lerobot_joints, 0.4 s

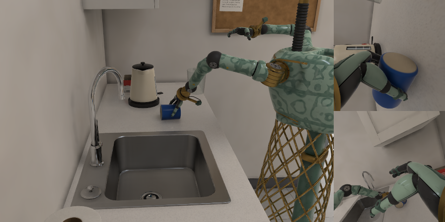R joints 145 60 46 104 15 -41 -10, 374 -76 1306, -35 90 -26, 90 40 18, 81, tips 13 -10 103, 18 89 104, 3 90 105. L joints 109 27 19 79 4 10 -86, 547 242 952, 34 37 -87, -75 67 0, 73, tips 13 4 105, 18 -82 106, 3 -80 105. Torso joints 780. Camera -435 1396 1566, 61 -70 -37, -75 -66 0
{"right_j1.pos": 144.7, "right_j2.pos": 59.9, "right_j3.pos": 46.3, "right_j4.pos": 104.1, "right_j5.pos": 15.4, "right_j6.pos": -40.7, "right_j7.pos": -10.2, "right_grip.pos": 100, "right_thumb_x.pos": 12.6, "right_thumb_y.pos": -10.2, "right_thumb_z.pos": 103.3, "right_index_x.pos": 17.8, "right_index_y.pos": 89.0, "right_index_z.pos": 104.3, "right_middle_x.pos": 3.4, "right_middle_y.pos": 89.5, "right_middle_z.pos": 105.3, "left_j1.pos": 109.1, "left_j2.pos": 26.7, "left_j3.pos": 19.4, "left_j4.pos": 78.9, "left_j5.pos": 4.2, "left_j6.pos": 10.1, "left_j7.pos": -85.5, "left_grip.pos": 90, "left_thumb_x.pos": 13.5, "left_thumb_y.pos": 4.2, "left_thumb_z.pos": 105.0, "left_index_x.pos": 17.5, "left_index_y.pos": -81.9, "left_index_z.pos": 106.2, "left_middle_x.pos": 3.3, "left_middle_y.pos": -79.9, "left_middle_z.pos": 105.4, "t1.pos": 780.2}

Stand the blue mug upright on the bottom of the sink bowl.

{"right_j1.pos": 145.1, "right_j2.pos": 60.2, "right_j3.pos": 46.2, "right_j4.pos": 104.5, "right_j5.pos": 15.2, "right_j6.pos": -40.6, "right_j7.pos": -10.0, "right_grip.pos": 100, "right_thumb_x.pos": 12.6, "right_thumb_y.pos": -10.2, "right_thumb_z.pos": 103.3, "right_index_x.pos": 17.8, "right_index_y.pos": 89.0, "right_index_z.pos": 104.3, "right_middle_x.pos": 3.4, "right_middle_y.pos": 89.5, "right_middle_z.pos": 105.3, "left_j1.pos": 116.3, "left_j2.pos": 21.6, "left_j3.pos": 13.1, "left_j4.pos": 85.6, "left_j5.pos": 19.2, "left_j6.pos": 14.9, "left_j7.pos": -87.5, "left_grip.pos": 72, "left_thumb_x.pos": 13.9, "left_thumb_y.pos": -29.1, "left_thumb_z.pos": 105.1, "left_index_x.pos": 17.0, "left_index_y.pos": -66.8, "left_index_z.pos": 108.2, "left_middle_x.pos": 3.9, "left_middle_y.pos": -62.5, "left_middle_z.pos": 103.3, "t1.pos": 780.3}
